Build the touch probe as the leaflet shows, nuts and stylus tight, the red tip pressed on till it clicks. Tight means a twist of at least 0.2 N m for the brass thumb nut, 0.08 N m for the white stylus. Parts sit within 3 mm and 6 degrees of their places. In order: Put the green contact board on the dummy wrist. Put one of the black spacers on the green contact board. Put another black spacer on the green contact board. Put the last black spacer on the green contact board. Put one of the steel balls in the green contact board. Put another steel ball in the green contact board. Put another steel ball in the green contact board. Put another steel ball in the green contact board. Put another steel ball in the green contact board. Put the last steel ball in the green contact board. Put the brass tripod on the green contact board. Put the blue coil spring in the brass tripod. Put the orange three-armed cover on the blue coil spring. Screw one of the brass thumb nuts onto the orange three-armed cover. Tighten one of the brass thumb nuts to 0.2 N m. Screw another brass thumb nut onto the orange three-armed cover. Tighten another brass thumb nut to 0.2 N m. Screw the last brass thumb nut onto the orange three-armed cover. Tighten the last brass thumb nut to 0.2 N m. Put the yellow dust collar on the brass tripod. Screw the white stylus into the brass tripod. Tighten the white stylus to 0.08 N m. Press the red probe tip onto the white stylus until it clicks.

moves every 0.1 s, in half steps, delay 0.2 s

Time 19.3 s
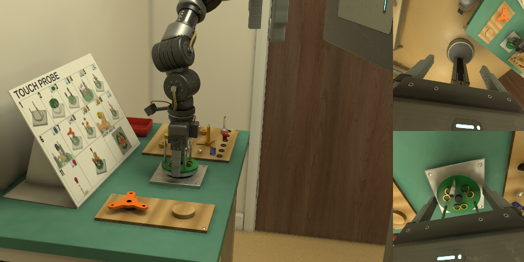C520 R493643571499600500513501599108e503535619 L528539466500600500482500598110e541454406

R502402504500500500489
R500404518
R500424540502500498468
R496458571
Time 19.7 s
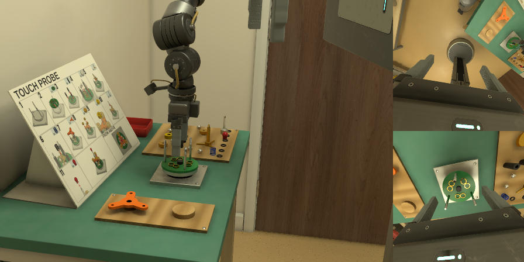C520 R493626572498600499513501599097e504524624 L528539466500600500482500598110e541454406

R494482593500500498466
R494498609500500498500
R494500609500500498465e558486567
R495510599e549488552
